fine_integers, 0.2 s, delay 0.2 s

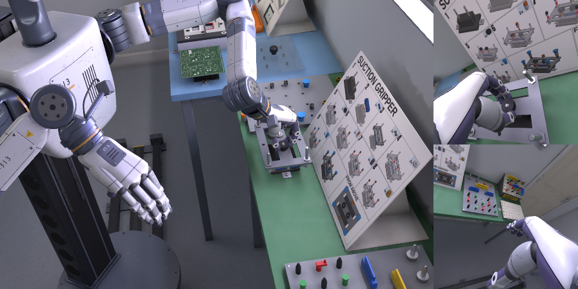R 478 -263 1128, 0 0 -100, 100 0 0, 96, tips 15 -12 123, 21 106 124, 4 106 125, -13 107 122, -28 104 102. L 563 222 899, 0 0 -100, -57 -82 0, 20, tips 16 -29 124, 23 -64 125, 5 -64 125, -10 -40 60, -21 -40 54. Base. Camera 934 -709 1754, -40 65 -64, 89 45 -10
47779,-26324,112839,-22208,-22203,-10,9600,1496,-1198,12308,2110,10568,12423,396,10621,12529,-1254,10671,12162,-2814,10438,10221,56335,22196,89948,-29987,9308,42,2006,1613,-2915,12384,2319,-6433,12498,480,-6410,12509,-974,-4000,5970,-2103,-4011,5419,0,0,0

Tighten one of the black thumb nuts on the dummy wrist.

47786,-26228,112866,-22215,-22214,2,9600,1493,-1193,12310,2113,10562,12425,394,10616,12531,-1256,10666,12164,-2814,10434,10224,56240,22287,89943,-22745,21716,65,513,1719,-5813,11189,2184,-4982,12045,580,-4910,11808,-974,-4100,5670,-2137,-4107,5095,1,-5,1
